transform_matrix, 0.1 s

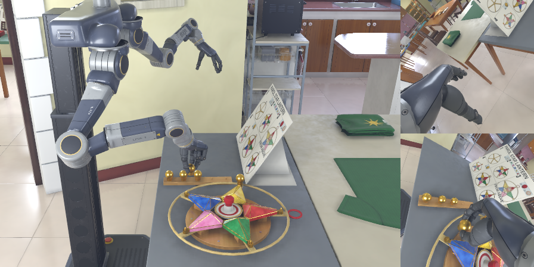R 340 -247 916, 1 -1 -100, 52 85 0, 22, tips 14 28 124, 24 65 125, 6 65 124, -10 43 55, -22 42 51. L 420 631 999, -1 0 -100, -90 43 0, 96, tips 15 12 123, 21 -106 124, 4 -106 125, -13 -107 122, -28 -104 102. Base. Camera 352 -1539 1650, 1 90 -43, 100 -1 1
right matrix: -0.854 0.521 0.009 0.340 0.521 0.854 -0.008 -0.247 -0.011 -0.002 -1.000 0.916; gripper: 0.022; thumb: 0.014 0.028 0.124; index: 0.024 0.065 0.125; middle: 0.006 0.065 0.124; ring: -0.010 0.043 0.055; little: -0.022 0.042 0.051
left matrix: -0.433 -0.901 -0.006 0.420 -0.901 0.433 -0.004 0.631 0.006 0.004 -1.000 0.999; gripper: 0.096; thumb: 0.015 0.012 0.123; index: 0.021 -0.106 0.124; middle: 0.004 -0.106 0.125; ring: -0.013 -0.107 0.122; little: -0.028 -0.104 0.102
base: 0.000 0.000 0.000

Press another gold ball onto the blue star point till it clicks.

right matrix: -0.820 0.572 0.002 0.332 0.572 0.820 0.003 -0.256 0.000 0.004 -1.000 0.910; gripper: 0.007; thumb: 0.016 0.050 0.117; index: 0.022 0.053 0.121; middle: 0.006 0.055 0.121; ring: -0.010 0.044 0.055
left matrix: -0.433 -0.901 -0.006 0.420 -0.901 0.433 -0.003 0.630 0.005 0.004 -1.000 1.000
